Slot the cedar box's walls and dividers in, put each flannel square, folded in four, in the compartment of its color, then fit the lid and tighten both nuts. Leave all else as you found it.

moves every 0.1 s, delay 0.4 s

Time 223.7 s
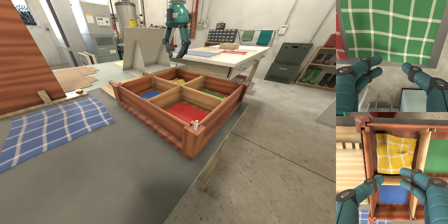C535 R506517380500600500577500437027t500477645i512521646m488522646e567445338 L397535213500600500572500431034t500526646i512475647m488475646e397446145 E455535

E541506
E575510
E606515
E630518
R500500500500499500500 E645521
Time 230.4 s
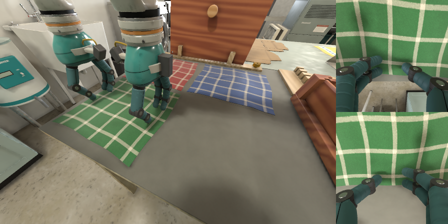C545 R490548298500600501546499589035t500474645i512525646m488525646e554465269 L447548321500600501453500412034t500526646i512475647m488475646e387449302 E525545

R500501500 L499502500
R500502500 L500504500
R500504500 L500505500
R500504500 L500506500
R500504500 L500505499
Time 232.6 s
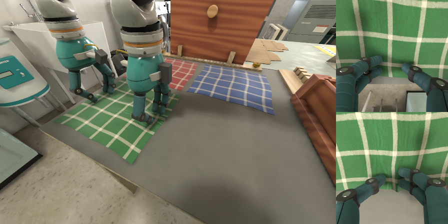C545 R490550299500600501547499588022t500480644i512519646m488519646e553466269 L447550321500600501453500412034t500526645i512475646m488475646e387450303 E525545

R500502501t500509497i500491497m500490497 Lt500500499i500505500m500505500
Rt500509497i500491497 L500501501t500501500i500505500m500505500
R500502500t500510496i500490497m500490497 Li500505500m500505500
Rt500510495i500490496m500489496 L500502500i500505500m500505500
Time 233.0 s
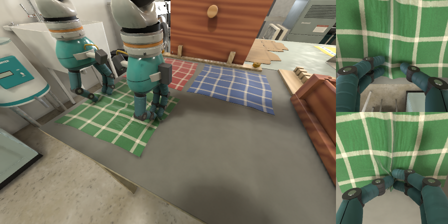C545 R490550299500600501547499588000t500496639i512507642m488507642e553466270 L447550321500600500453500412024t500522646i512481647m488481646e387450303 E525545

Rt500511495i500489496 Li500505500m500505500
R501502500i500489495m500488495 Li500505500m500505500
Rt500512494 Li500506500m500505500
R500502500i500488495 Li500506500m500505500
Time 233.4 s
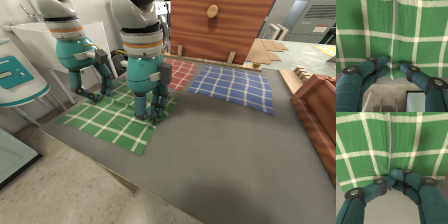C545 R490550299500600501547499588000t500497640i512506643m488506643e553466269 L447550321500600501453500412020t500523646i512487647m488486647e387450303 E525545

Rm500488495 L499501499i500506500m500506500
Li500506500m500506500
Rt500513493m500487494 Li500506500m500506500
R500501500i500488494 L499502499500500500500t500498499i500502499m500501499
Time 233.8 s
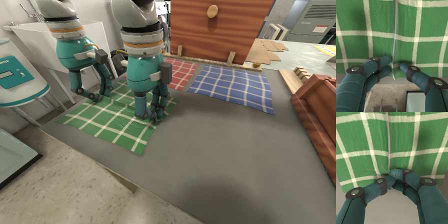C545 R490550299500600501547499588000t500497640i512505644m488506644e553466270 L447550321500600501453500412015t500523646i512491647m488491647e387450303 E525545

Lt500488496i500508495m500507496
Lt500479492i500514492m500513493
Ri500490495m500487494 Lt500477490i500517491m500517491
R501502499
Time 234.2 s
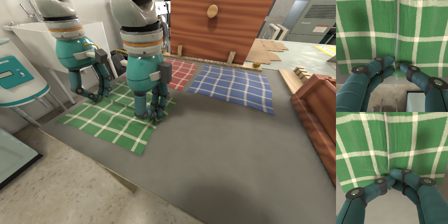C545 R490550299500600501547499588000t500497641i512505644m488505644e553466270 L447550321500600501453501412009t500523646i512497648m488497647e387450302 E525545

L501501501i500514493
R500502499t500511494 Lt500482492m500513493
Rm500487494 L500501500
Li500514492
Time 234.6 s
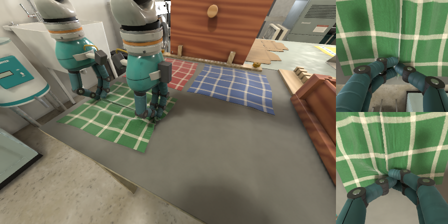C545 R490550299500600502547499588000t500500640i512502643m488505644e553466269 L447550321500600501453501412000t500513643i512503644m488502644e387450302 E525545

Ri500490495 Lt500482491m500514492
Rt500511494
R500501499 L500499500i500515492
R500498499i500489495m500486493 L500497501
R500495499 L500494501
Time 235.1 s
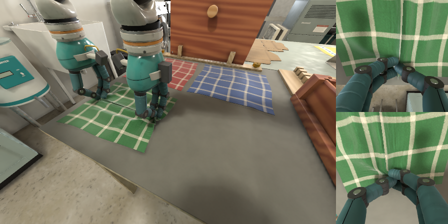C545 R490550299500600502547498588000t500500640i512502643m488505644e553466269 L447551321500600501453501412000t500513643i512503644m488502644e387451303 E525545

R499491500499499500500t500512493 L499491500
R499489500t500513493i500489495 L499489499
R500489500 L500488500
R501489500i500488494m500489495 L500488500
R500488500499500501500t500513492 L499488499499500500500
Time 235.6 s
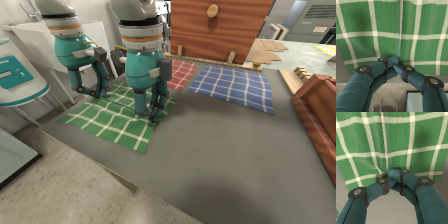C545 R490547299500600501546499589000t500500641i512501643m488501643e554464270 L447548321500600501453501412000t500513643i512503645m488503644e387449302 E525545

R500489500 L499490499
R500493500t500513492i500487494m500489495 L500493500
R500497500 L500496501
R500499500
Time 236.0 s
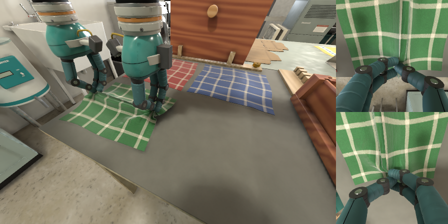C545 R490542299500600500546500589000t500501641i512501644m488500643e555461270 L447543321500600500453500412000t500513643i512503645m488503644e385447300 E525545

Rt500514492i500487493m500489494 L500500500
hold
hold
hold
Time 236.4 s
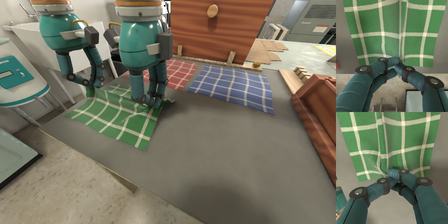C545 R490540299499600500546500589000t500501641i512501644m488499643e555460270 L447540321500600500453500412000t500513643i512503645m488503644e384446299 E525545

R500493500t500514491m500488494e497492495 L500493500e501494498
R500485500 L501485499
R500476501 L502476500
R502476499t500514491 L503476499499500501500
R508470502 L508471502
R499509500 L499508500
hold
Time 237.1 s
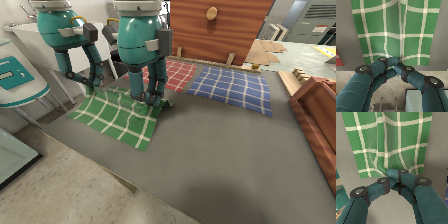C546 R489538295499600500544500590000t500501641i512499644m488499644e555459266 L446539316500600500456500410000t500513643i512503645m488503644e384446291 E525545

hold
hold
hold
hold
